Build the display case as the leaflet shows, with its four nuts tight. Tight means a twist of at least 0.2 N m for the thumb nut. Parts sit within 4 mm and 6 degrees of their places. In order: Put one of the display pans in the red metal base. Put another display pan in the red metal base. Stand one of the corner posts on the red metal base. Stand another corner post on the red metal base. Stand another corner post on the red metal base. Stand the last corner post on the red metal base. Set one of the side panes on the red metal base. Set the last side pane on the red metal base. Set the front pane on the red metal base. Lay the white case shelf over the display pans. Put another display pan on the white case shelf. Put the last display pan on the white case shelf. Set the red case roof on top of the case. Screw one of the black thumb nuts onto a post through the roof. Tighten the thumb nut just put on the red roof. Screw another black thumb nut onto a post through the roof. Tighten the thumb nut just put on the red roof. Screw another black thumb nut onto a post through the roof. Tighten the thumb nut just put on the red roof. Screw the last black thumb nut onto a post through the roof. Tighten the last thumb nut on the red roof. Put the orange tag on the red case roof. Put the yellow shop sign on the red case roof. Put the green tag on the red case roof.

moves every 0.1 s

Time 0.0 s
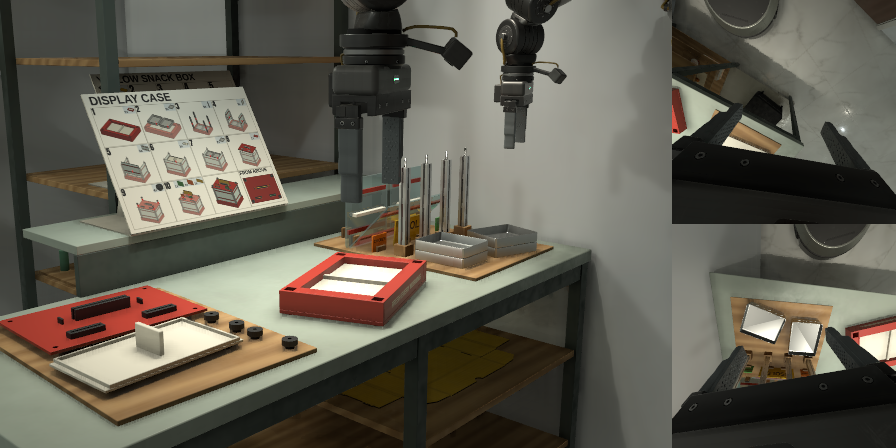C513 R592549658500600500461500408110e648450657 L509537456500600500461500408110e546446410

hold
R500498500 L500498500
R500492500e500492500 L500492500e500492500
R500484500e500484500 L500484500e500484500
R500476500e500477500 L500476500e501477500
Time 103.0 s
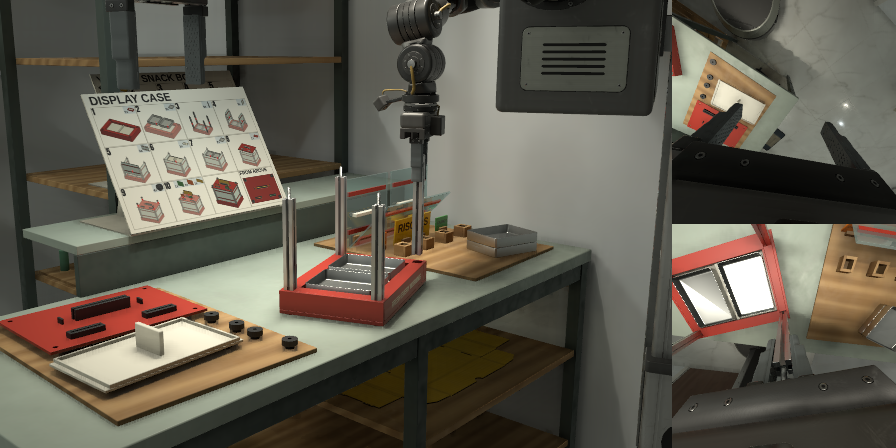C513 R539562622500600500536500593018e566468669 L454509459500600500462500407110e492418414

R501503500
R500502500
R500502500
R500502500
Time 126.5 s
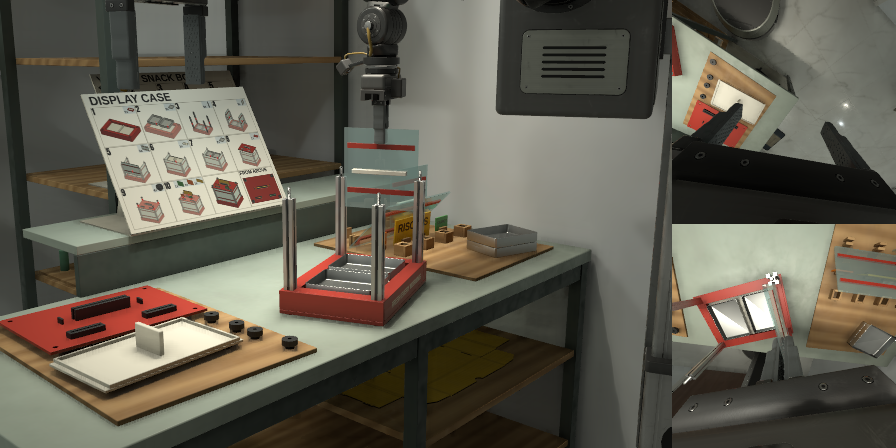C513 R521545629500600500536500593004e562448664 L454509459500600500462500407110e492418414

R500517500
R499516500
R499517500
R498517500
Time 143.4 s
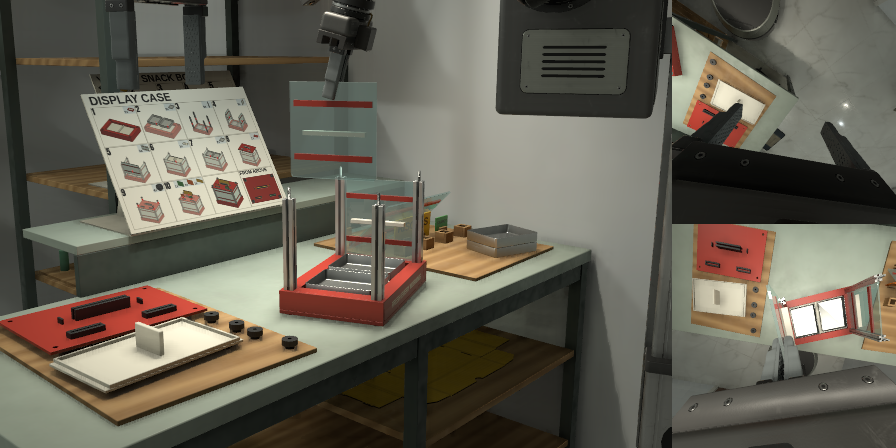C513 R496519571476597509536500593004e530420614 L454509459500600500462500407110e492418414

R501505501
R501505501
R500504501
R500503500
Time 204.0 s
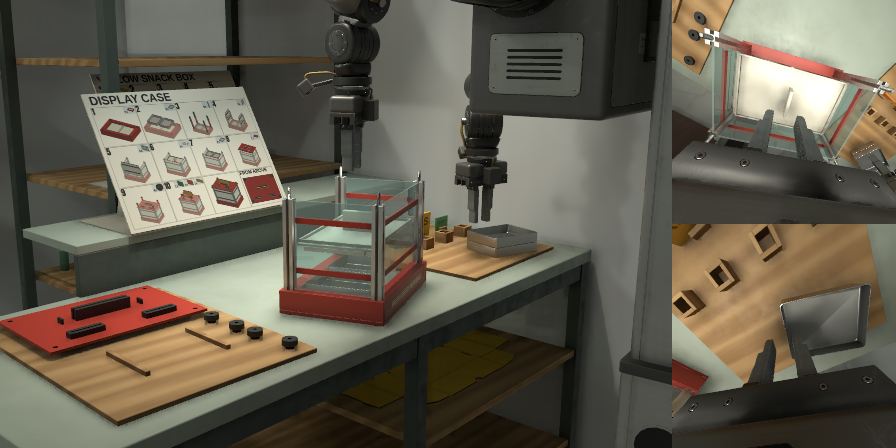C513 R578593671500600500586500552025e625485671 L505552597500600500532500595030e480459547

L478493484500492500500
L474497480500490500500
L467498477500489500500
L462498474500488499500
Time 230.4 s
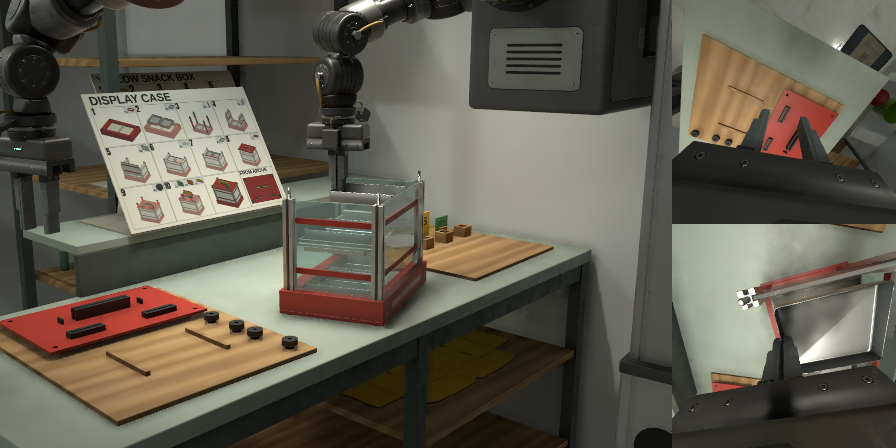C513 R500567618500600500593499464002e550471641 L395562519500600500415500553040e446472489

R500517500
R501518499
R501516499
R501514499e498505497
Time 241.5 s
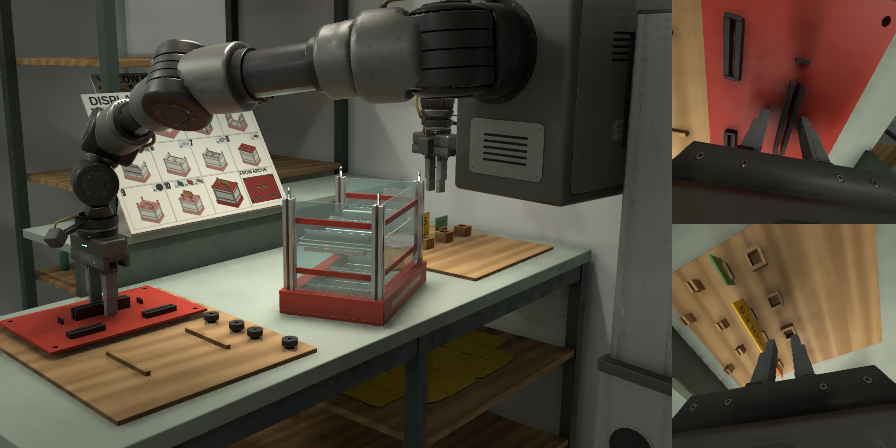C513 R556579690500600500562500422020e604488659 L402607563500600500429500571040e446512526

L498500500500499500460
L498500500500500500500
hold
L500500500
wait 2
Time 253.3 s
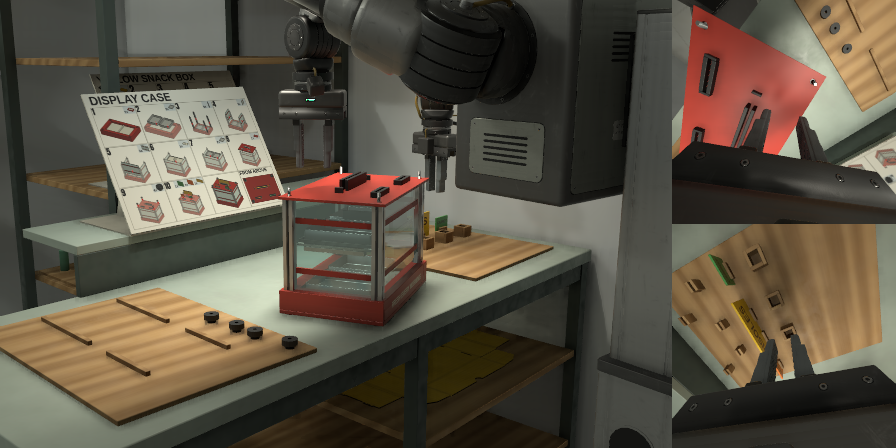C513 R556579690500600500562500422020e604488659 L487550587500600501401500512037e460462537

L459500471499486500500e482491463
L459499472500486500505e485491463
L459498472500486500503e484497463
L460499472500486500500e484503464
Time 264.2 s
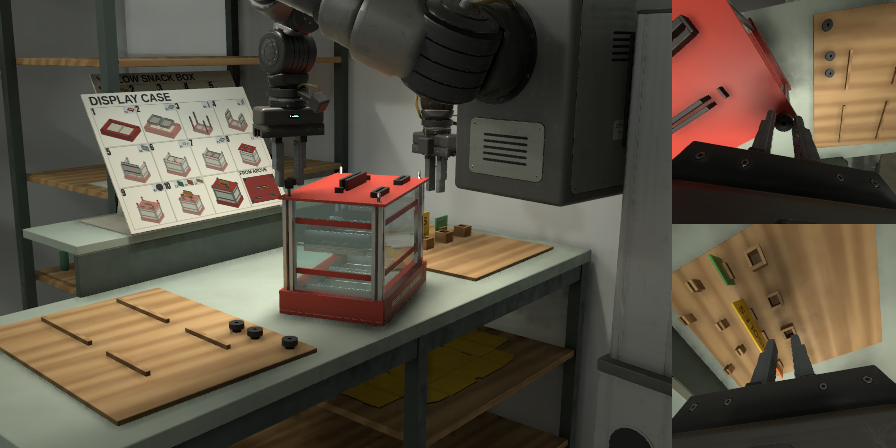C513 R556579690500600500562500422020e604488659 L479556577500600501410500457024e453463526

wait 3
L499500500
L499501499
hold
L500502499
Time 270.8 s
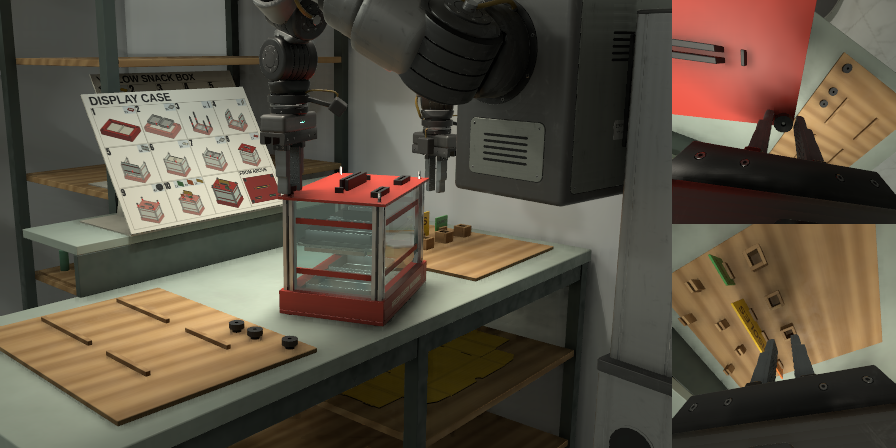C513 R556579690500600500562500422020e604488659 L480559577500600500453500412036e458457528

hold
L500500500
hold
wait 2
L499499501500492500500
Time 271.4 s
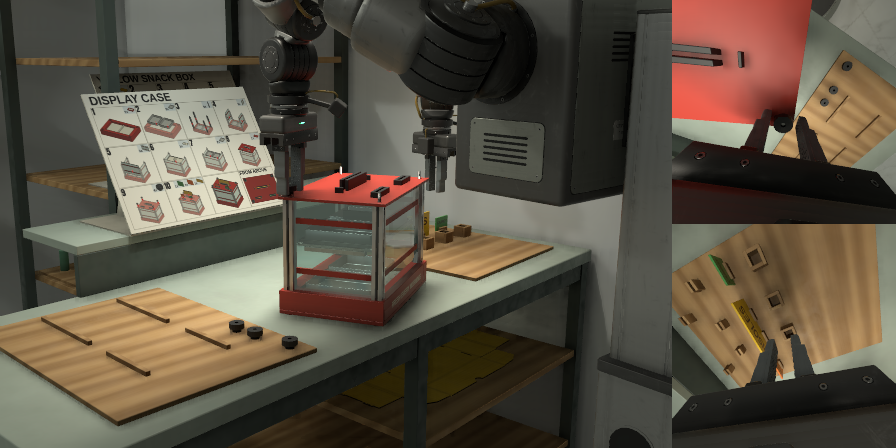C513 R556579690500600500562500422020e604488659 L480559577500600500452500412035e458457528

L499499502500484500500
L499499502500477500500
L500500501500472500500
L500500500500461500500
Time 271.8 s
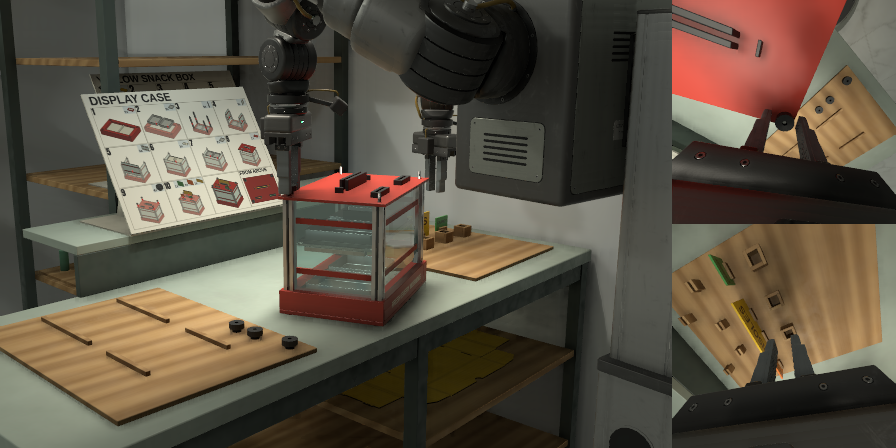C513 R556579690500600500562500422020e604488659 L479559578500600500479500402035e458458528

L500500500500450500500e497504499
L500500499500443500500e497504498
L501500499500442500500e496505498
L500500499500442500500e495506498
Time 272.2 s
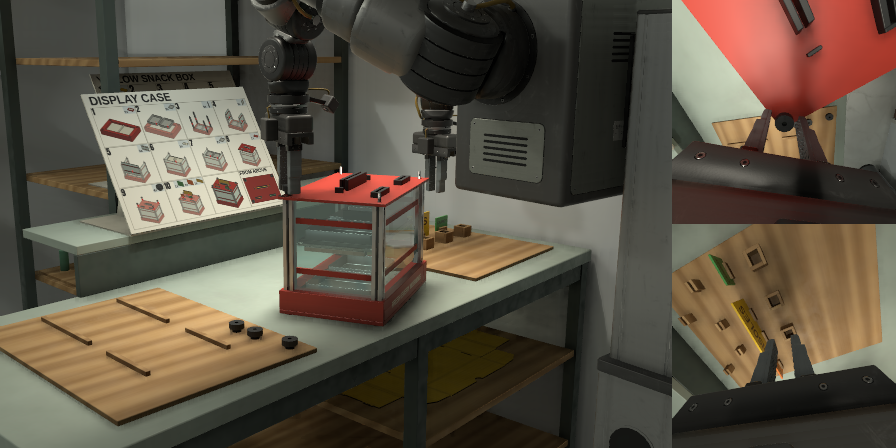C513 R556579690500600500562500422020e604488659 L479559577500600500548500412035e456460528

L500501499500442500500e495506498
L500501500501442500500e496506499
L500500500500442500500e497506499
L499499501500442500500e497505499
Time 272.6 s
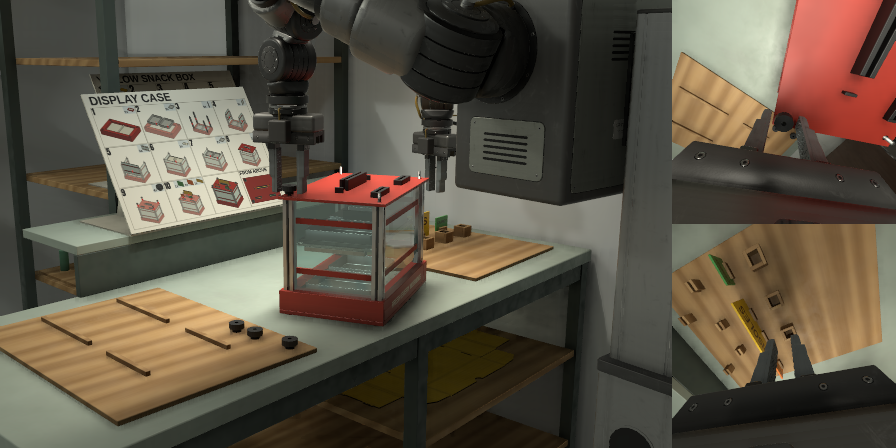C513 R556579690500600500562500422020e604488659 L479559577500600500596500473035e455462527

L500499500500442500500e497506499
L500500500500442500500e497506499
L500500500500443500500e497506500
L500500500500442500500e497505500
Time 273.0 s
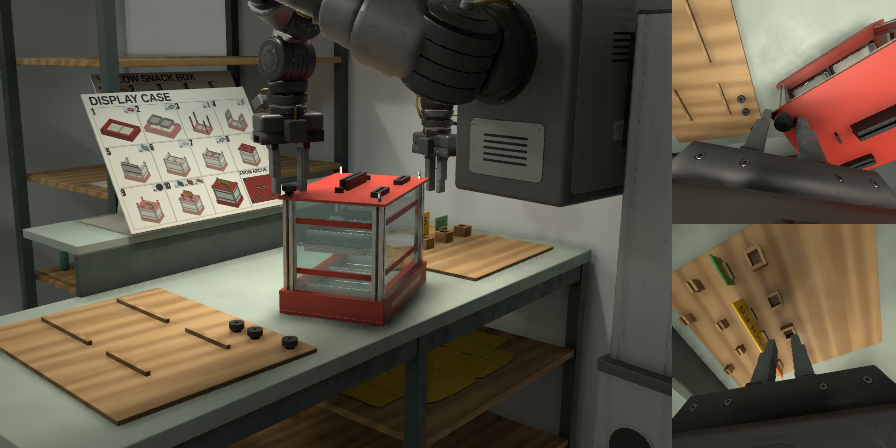C513 R556579690500600500562500422020e604488659 L479559577500600500587500549035e454464527

L500500500500441500500e497505500
L501500500500442500500e498506500
L500500499500443500500e498506500
L500500500500442500500e498505500
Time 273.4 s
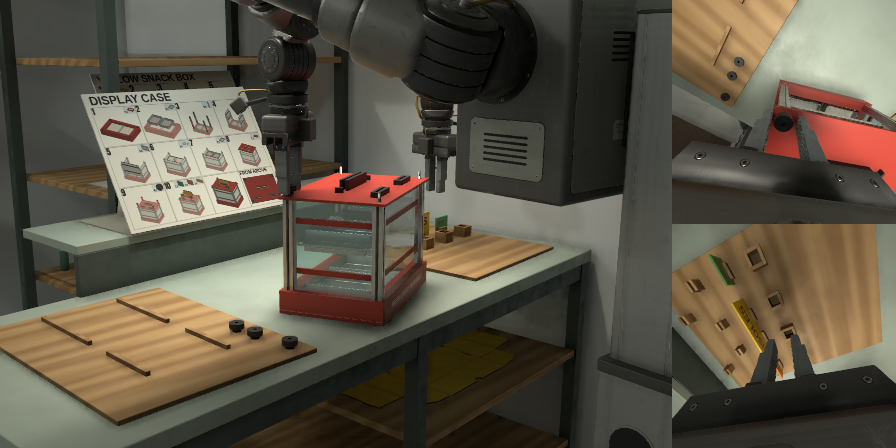C513 R556579690500600500562500422020e604488659 L479559577500600500526500597035e452467527

L500499500500442500500
L500500500500441500500
L501500500500442500500e499503500
L500500500500442500500e503494500
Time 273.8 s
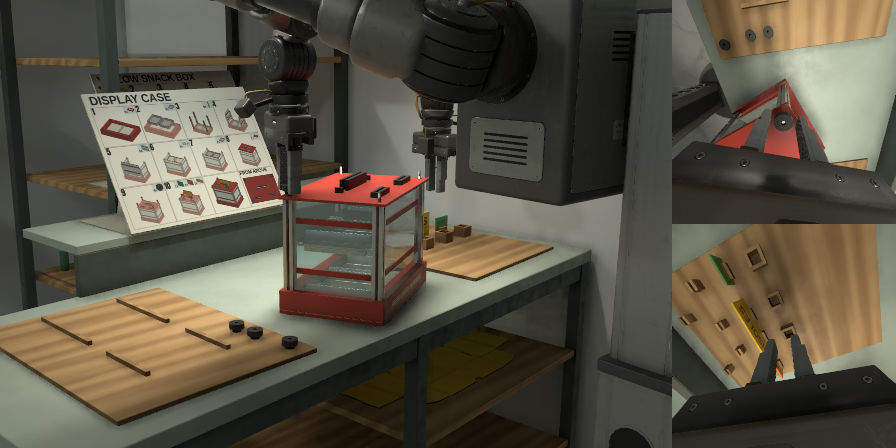C513 R556579690500600500562500422020e604488659 L479559577500600500449500586035e452469527

L500499500500442500500e503493500
L500499499500442499500e499499499
L500499499500442499500e497504499
L499500499500442500500e497506499
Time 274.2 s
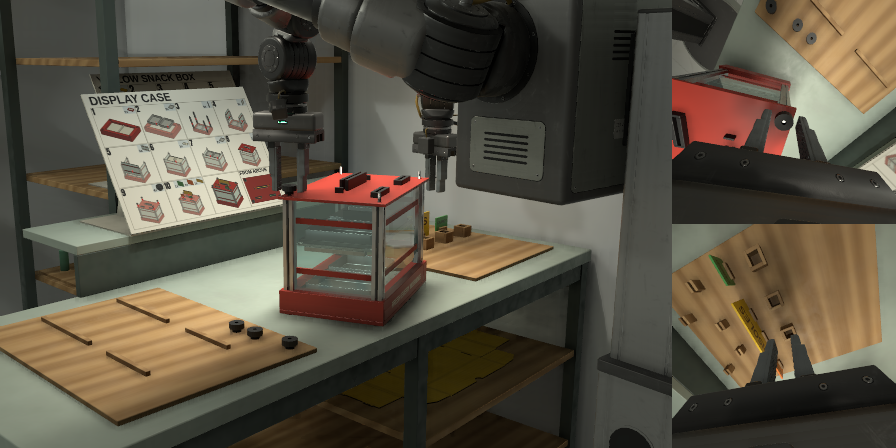C513 R556579690500600500562500422020e604488659 L479558577500600500403500524035e452467527

L499501500500444500500e498506499
L499500500500453500500e498505500
L501499500500464500500e500499500
L501500500500480500500e502496500
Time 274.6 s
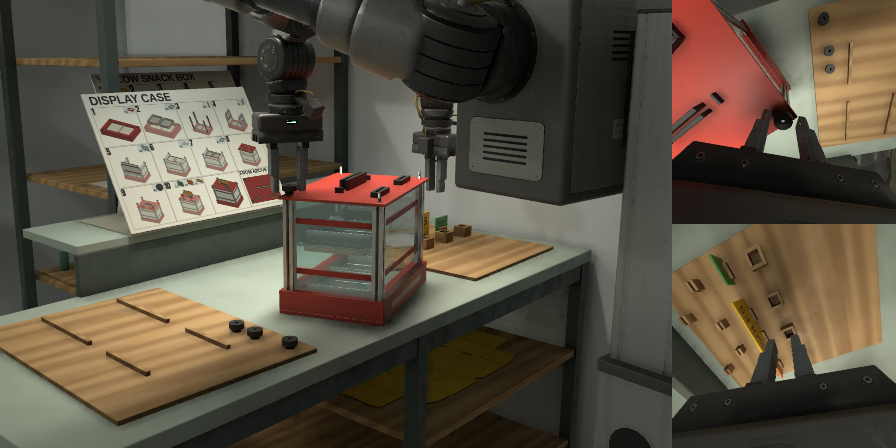C513 R555579690500600500562500422020e604488659 L479558577500600500408500460035e451469527

Le502497500
hold
hold
hold
hold
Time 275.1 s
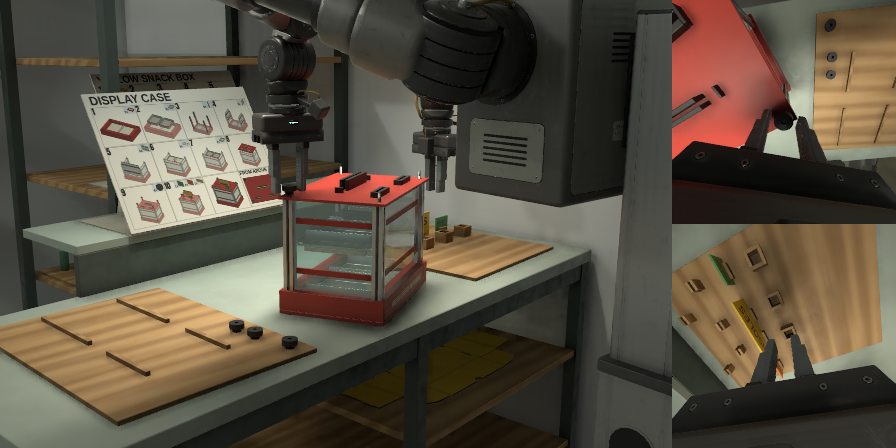C513 R556579690500600500562500422020e604488659 L479559577500600500411500454035e452468527

L500500499500500500496
hold
hold
L500500500500500500496
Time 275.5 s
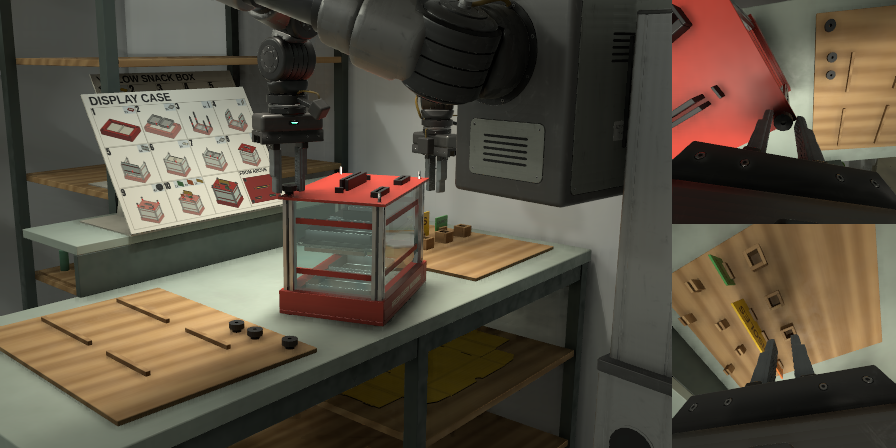C513 R556579690500600500562500422020e604488659 L479559577500600500411500454027e452468527

hold
L500499500500500500496
hold
L500499500500500500496
hold
L501499500500500500496
L501500500500501500500
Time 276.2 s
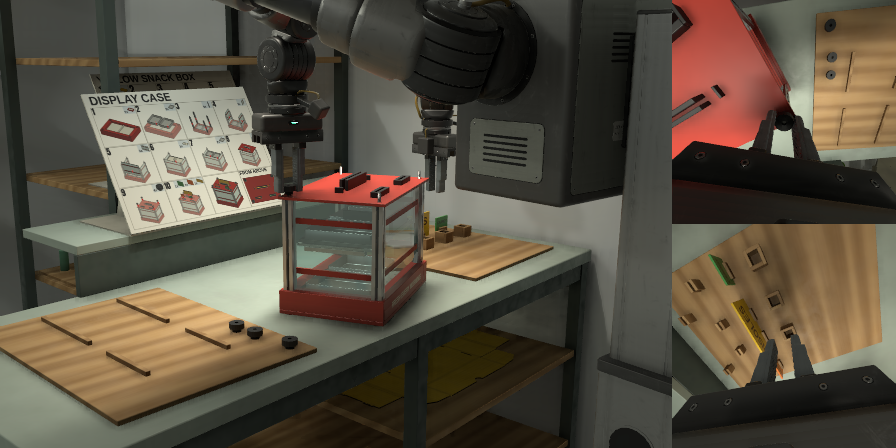C513 R555579690500600500562500422020e604488659 L479559577500600500411500454024e452468527

L501500500500508500500
L500500501500516500500
L500500501500523500500
L501500500500528500500
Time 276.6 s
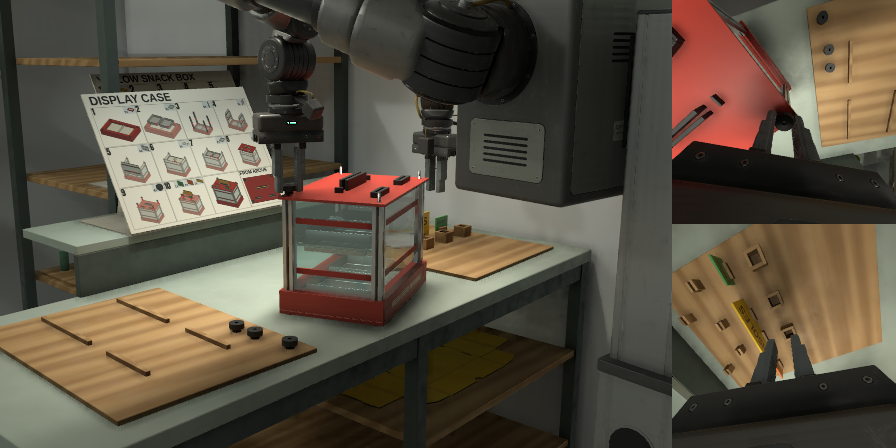C513 R556579690500600500562500422020e604488659 L479559578500600500404500472024e452468527

L501501500500539500500e502495501
L501501500500551500500e502494501
L501501500500556500500e502494501
L501501500500558500500e503495501
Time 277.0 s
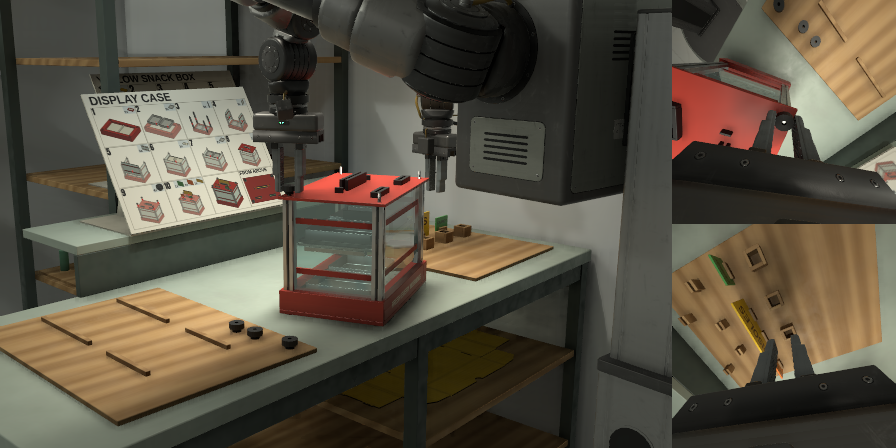C513 R556579690500600500562500422020e604488659 L479559578500600500406500534024e453466527

L501501500500558500500e503494501
L502501500500559500500e503495501
L501501500500558500500e503495501
L501501500500558500500e503495501
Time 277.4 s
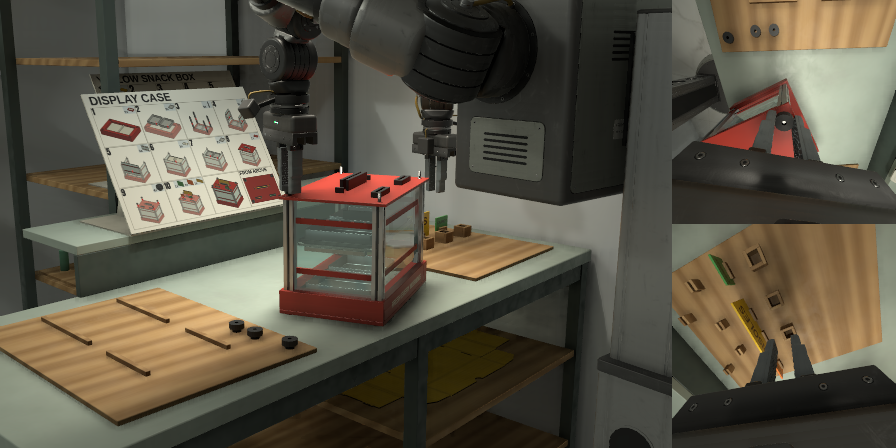C513 R556579690500600500562500422020e604488659 L480559578500600500450500586024e454464528

L500501499500558500500e503494500
L500500499500558500500
L500500499500559500500
L501500499500558500500
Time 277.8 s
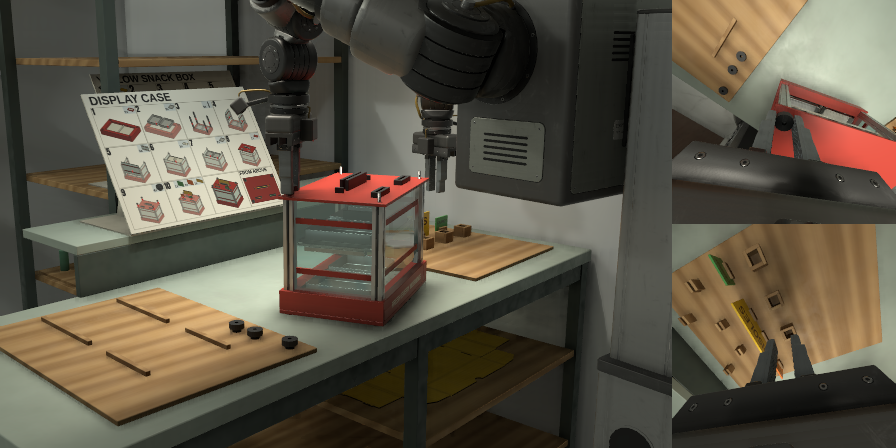C513 R556579690500600500562500422020e604488659 L480559577500600500535500594024e455462528

L500500499500559500500e504493500
L500499499500559500500e504492500
L500499499500559500500e504492500
L499499500500559500500e503493500
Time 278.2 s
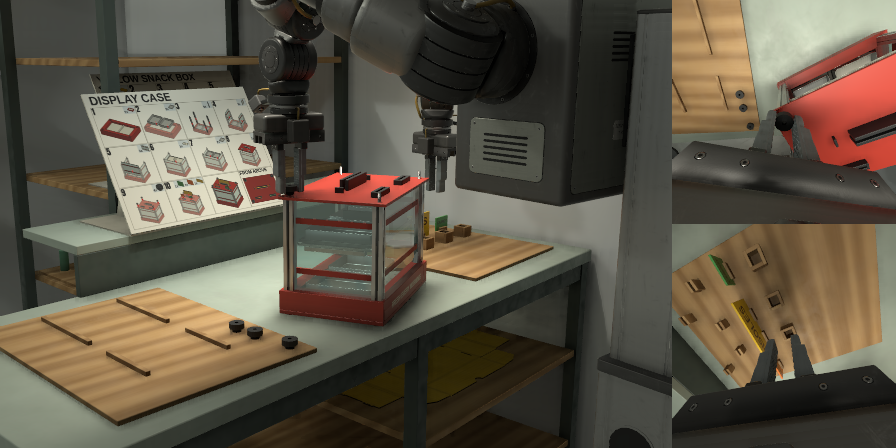C513 R556579690500600500562500422020e604488659 L479559577500600500592500540024e456459528

L499499500500559500500e503494500
L499499500500559500500e498502498
L500499499500558500500e497504498
L500500500500558500500e499501499
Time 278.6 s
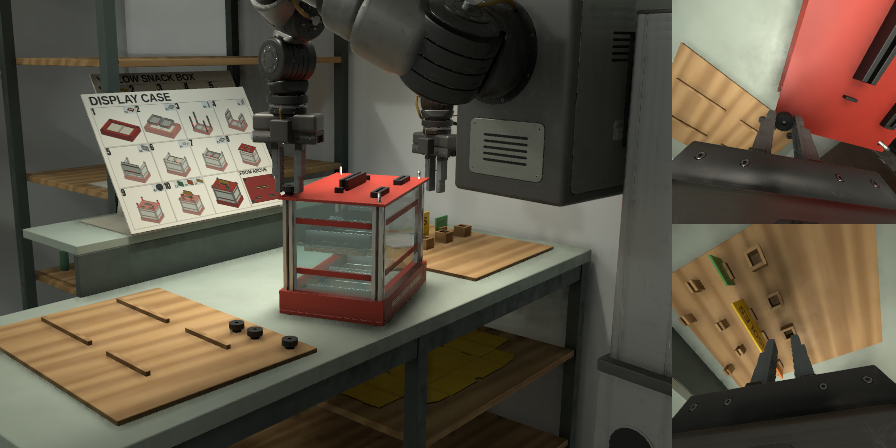C513 R556579690500600500562500422020e604488659 L479559577500600500592500462024e456459528

L500499500500558500505e502495500
L500499500500559500500e502496500
L500500500500558500500e497503498
L500500500500558500500
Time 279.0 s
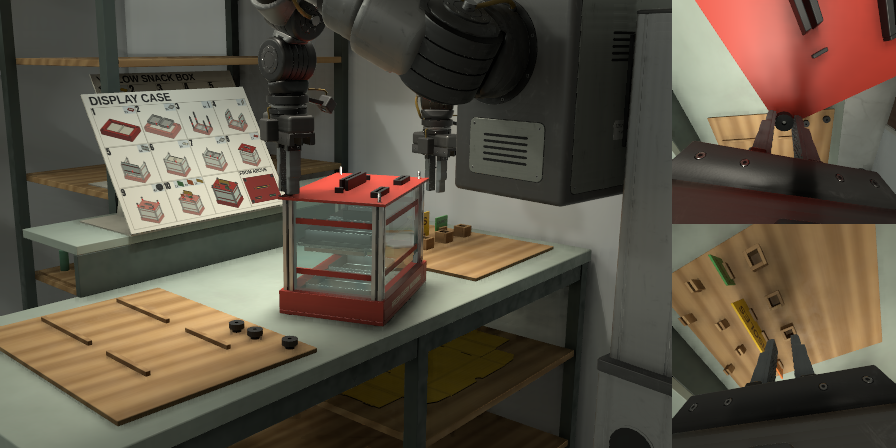C513 R556579690500600500562500422020e604488659 L479559577500600500537500407023e457459528

L500500500500558500500
L500499501500557500500
L500499501500547500500
L500499501500535500515
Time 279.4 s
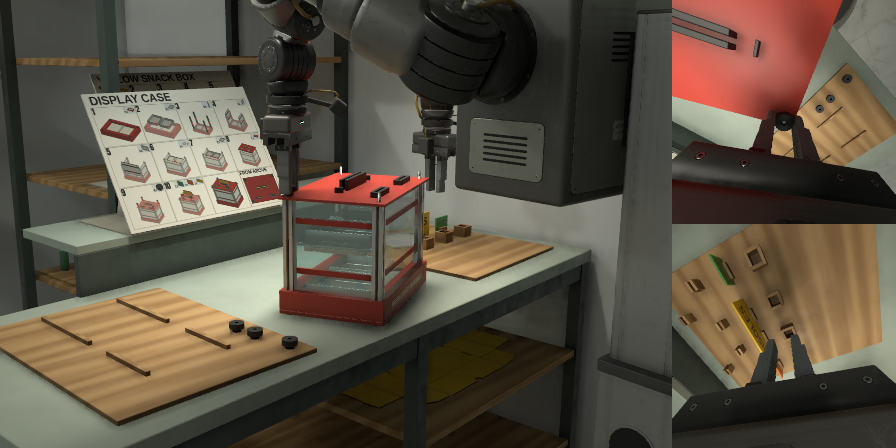C513 R556579690500600500562500422020e604488659 L479559577500600500465500406023e457458528

L500499500500520500512
hold
hold
hold
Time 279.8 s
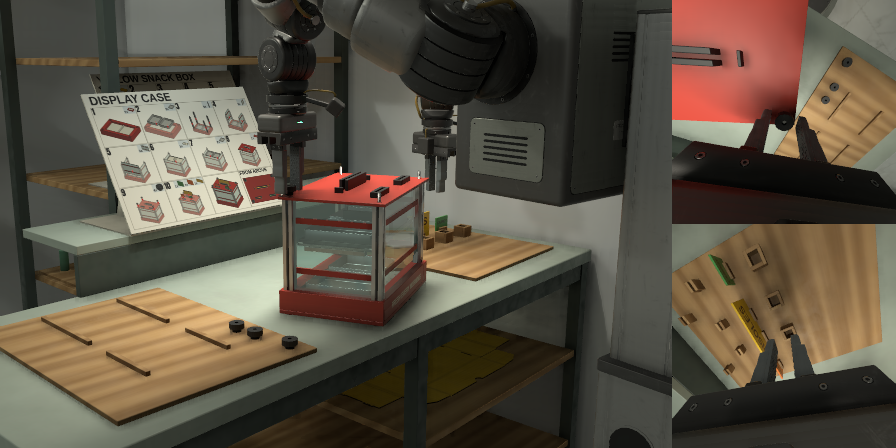C513 R556579690500600500562500422020e604488659 L479559578500600500449500414035e458458528

hold
hold
L500500500
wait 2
L500500500500493500500
L500500499500484500500
L500500499500476500500e499500499
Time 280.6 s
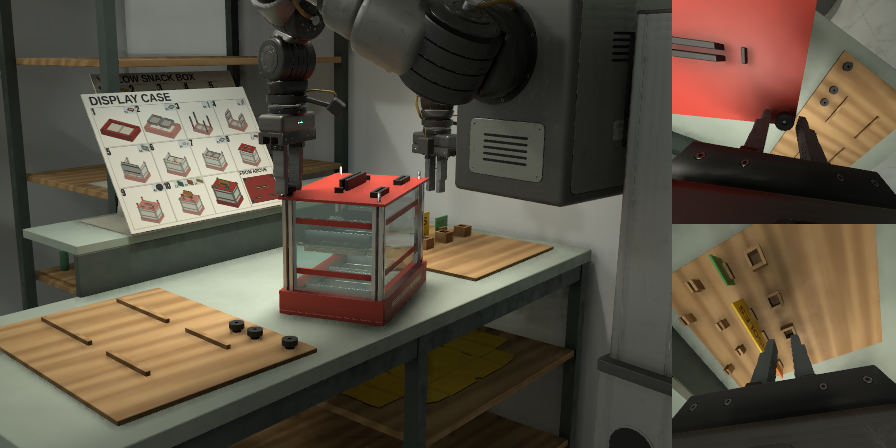C513 R556579690500600500562500422020e604488659 L479559578500600500457500410035e457458528

L500500499500471500500e499500499
L501500499500461500500e498502499
L501500499500450500500e496505498
L500501499500444500500e495506498
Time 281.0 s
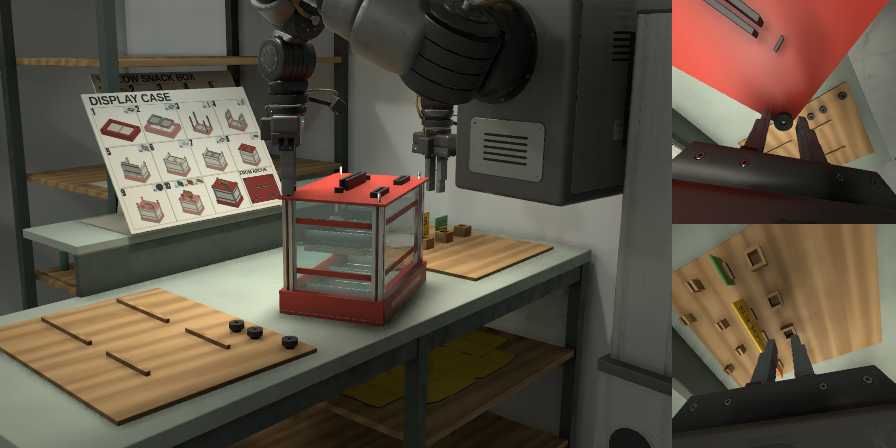C513 R556579690500600500562500422020e604488659 L479559577500600500507500400035e457459528

L500501499500442500500e495506498
L501500499500442500500e496506498
L501500500500441500500e496506498
L501500500500441500500e496506499
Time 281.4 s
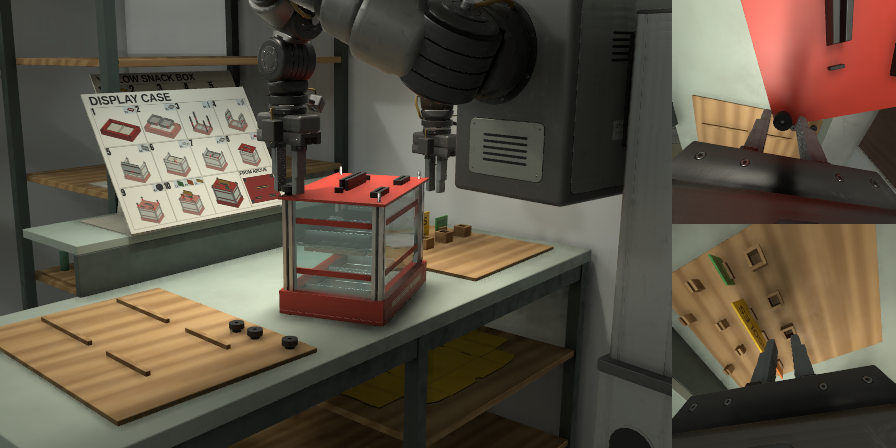C513 R555579690500600500562500422020e604488659 L479559577500600500570500429035e455462527

L501500500500442500500e496505499
L501500500500441500500e497505499
L500500499500442500500e497506499
L501500500500442500500e497506499
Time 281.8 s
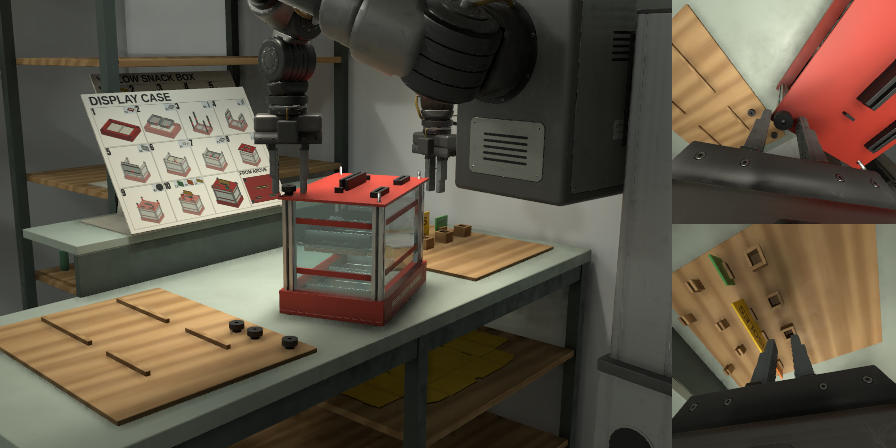C513 R556579690500600500562500422020e604488659 L479559577500600500599500511035e454464527

L501500500500442500500e498505500
L501500500500442500500
L501499501500442500500
L501500500500442500500
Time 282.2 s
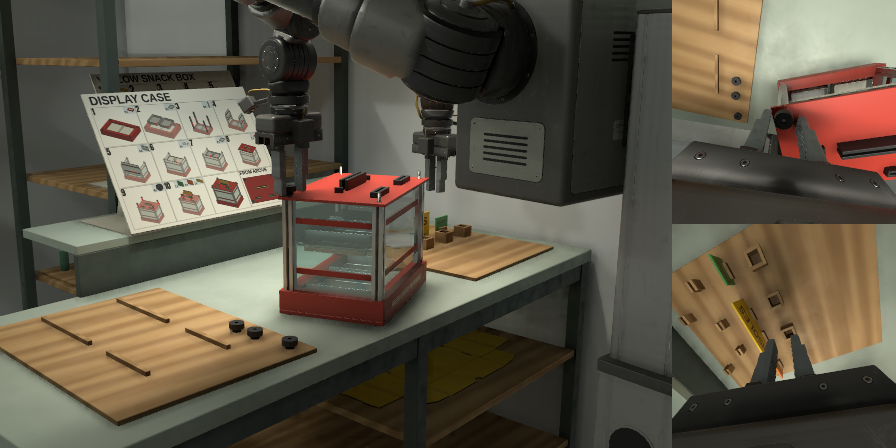C513 R556579690500600500562500422020e604488659 L480559577500600500562500579035e453466527

L501500500500442500500e499504501
L500500500500442500500
L500499501500442500500
L500500501500442500500
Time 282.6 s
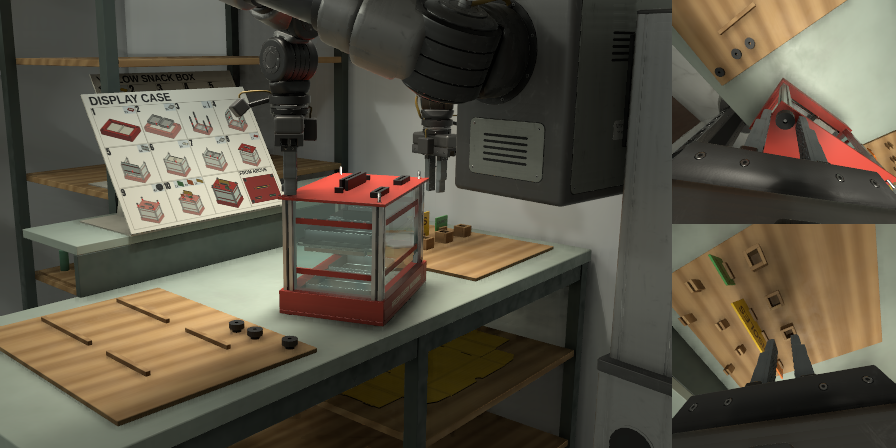C513 R556579690500600500562500422020e604488659 L480559577500600501487499599035e452468527

L500501500499442500500e502495502
L499500500500441500500e503492501
L499499500500441500500e502495500
L500499500500441500500e498504498
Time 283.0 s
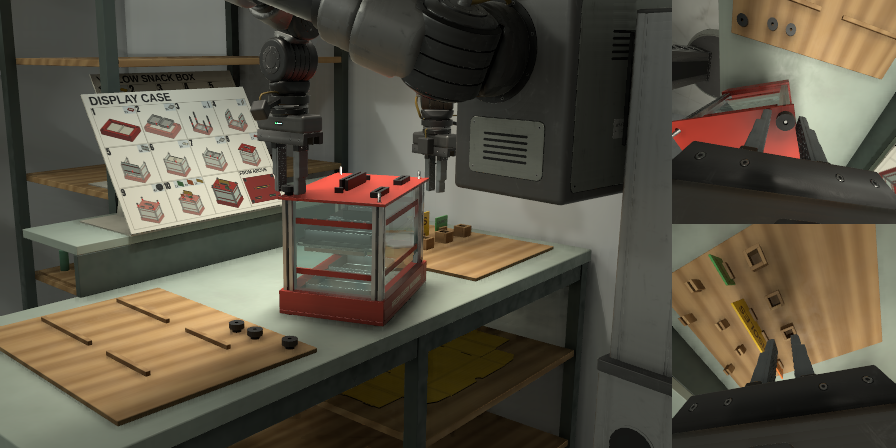C513 R556579690500600500562500422020e604488659 L480559577500600500420500560035e452467527

L499499500500442499500e498505499
L499500500500442499500e498503499
L499500499500443500500e502495500
L499500499500452500500e502494500
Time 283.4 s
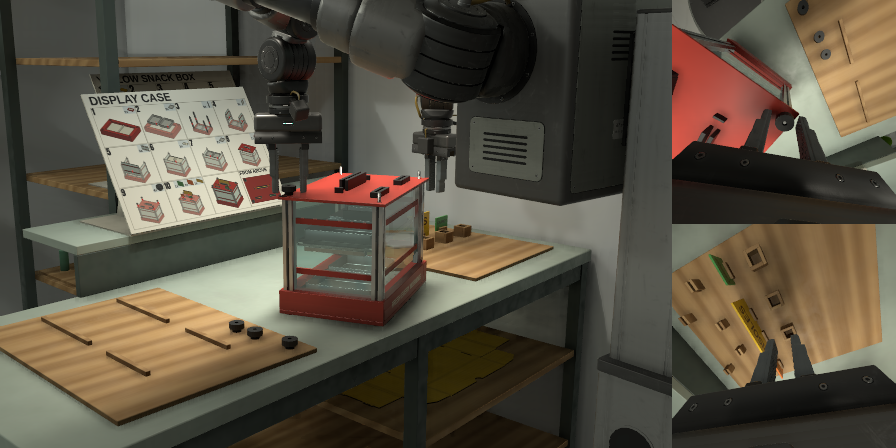C513 R555579690500600500562500422020e604488659 L479559577500600500401500485035e452468527

L500499500500465500500
L500499500500480500500
hold
hold
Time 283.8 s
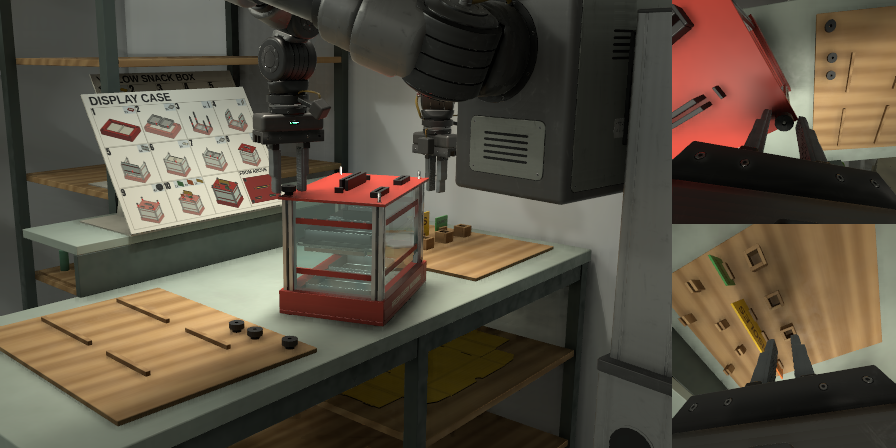C513 R556579690500600500562500422020e604488659 L479559577500600500411500454035e452467527

hold
hold
L501500500500500500496
hold
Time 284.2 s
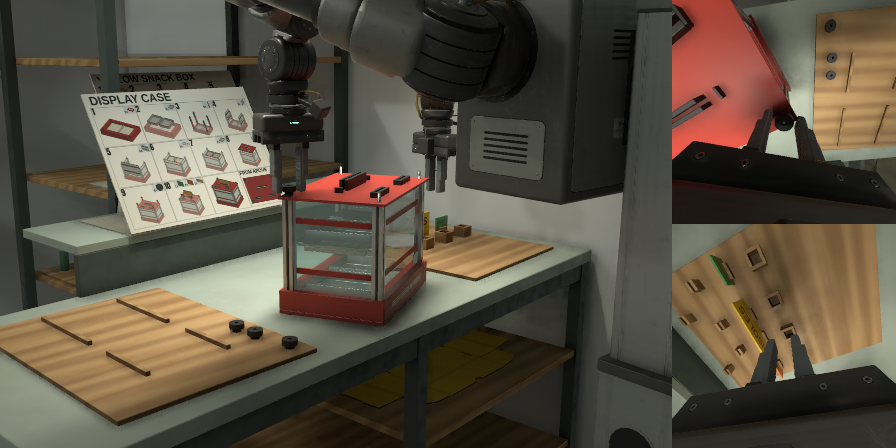C513 R556579690500600500562500422020e604488659 L479559577500600500411500454031e452467527

L500500500500500500496
hold
L500500500500500500496
hold
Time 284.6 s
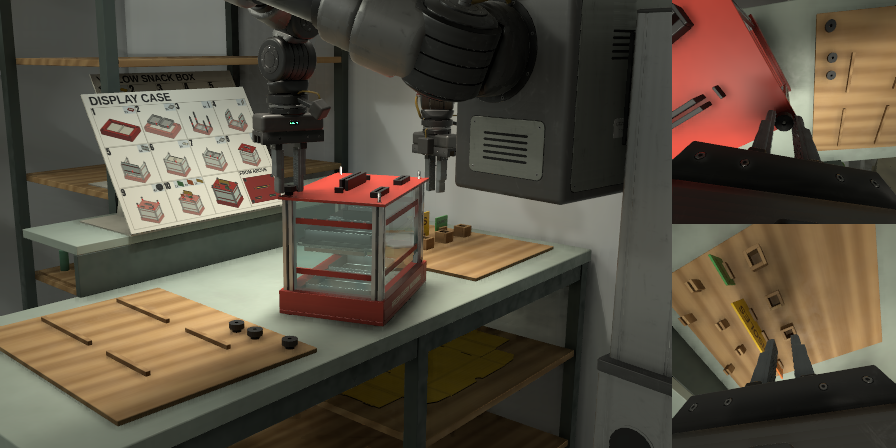C513 R556579690500600500562500422020e604488659 L479559577500600500411500454024e452467527

L500500500500500500496
hold
L500500500500500500496
hold
L500500500500504500500
L500500500500512500500
L500500500500520500500
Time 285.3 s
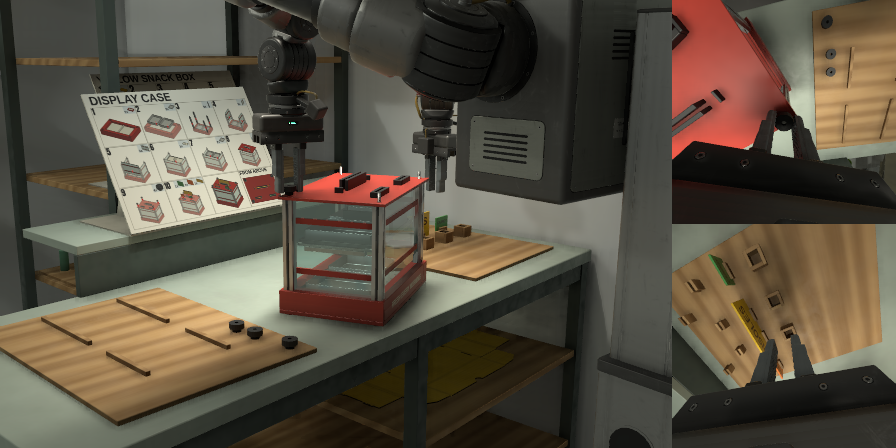C513 R556579690500600500562500422020e604488659 L479559577500600500408500460023e452467527

L500500500500525500505
L500500500500534500500e502496500
L500500500500545500500e503494500
L500501500500554500500e504494500
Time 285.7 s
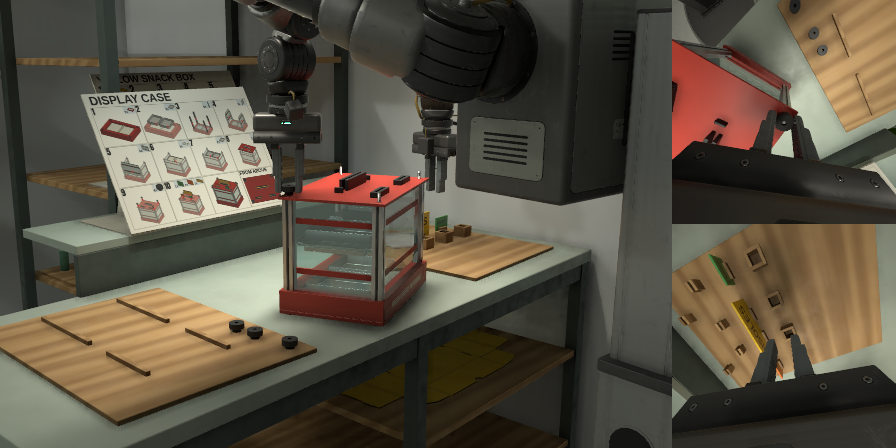C513 R556579690500600500562500422020e604488659 L479559577500600500401500514023e453466527

L500501500500558500500e503494501
L500501500500558500500e503494501
L500500501500558500500e503494501
L500500501500558500500e503495501
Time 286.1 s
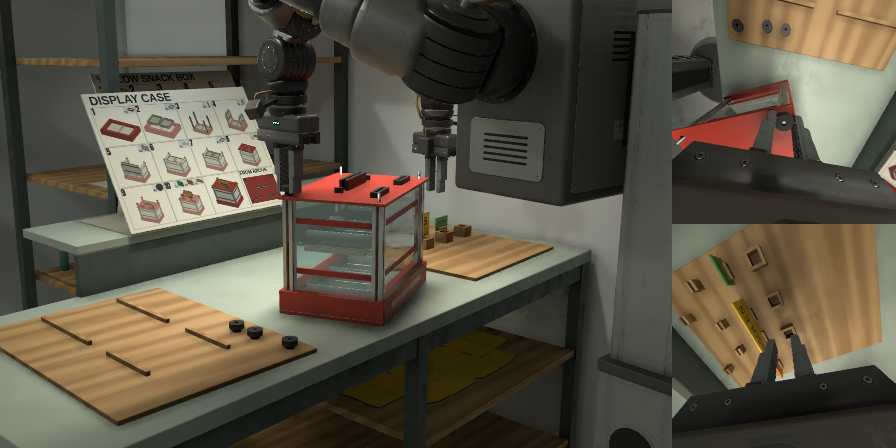C513 R556579690500600500562500422020e604488659 L479559577500600500440500580023e454463528

L500500500500559500500e503494500
L500500500501559500500e503494500
L500500500501558500500e503494500
L500500500500558500500e503494501
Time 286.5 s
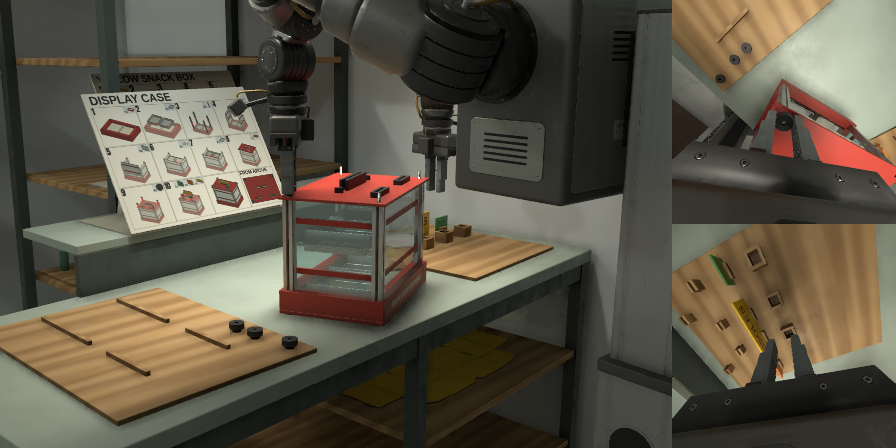C513 R556579690500600500562500422020e604488659 L479559577500600500516500599023e455461528

L500501500500558500500e503495501
L500501500500559500500e503495501
L500501500501559500500e504494501
L500501499501559500500e502495500
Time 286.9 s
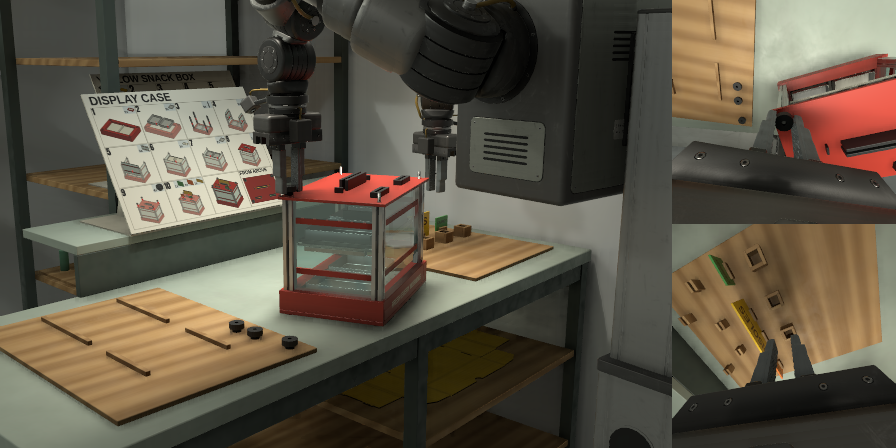C513 R556579690500600500562500422020e604488659 L479559577500600500582500557023e457459528

L500501499501558500500e497504499
L499501499500558500500e497505499
L499501500500559500500
L500501500500559500500
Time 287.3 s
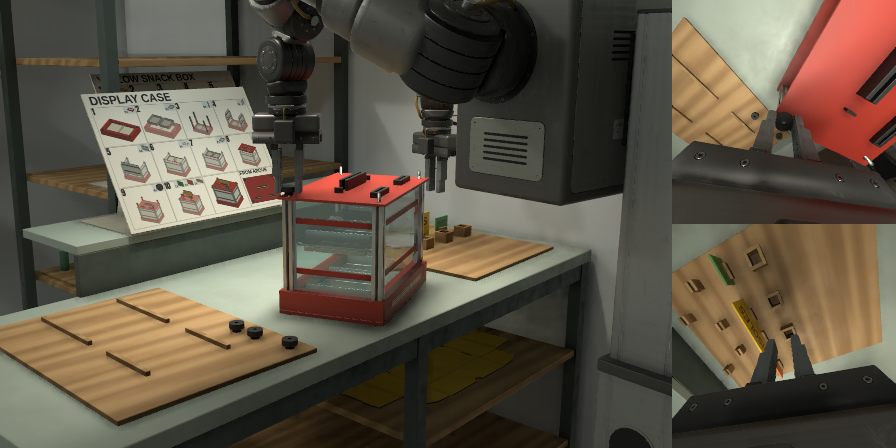C513 R556579690500600500562500422020e604488659 L479559577500600500598500481023e456459528

L501501500500559501500
L500501500500559500500e499503500
L500501500500558500500e497504499
L499501500500558500500e499501499
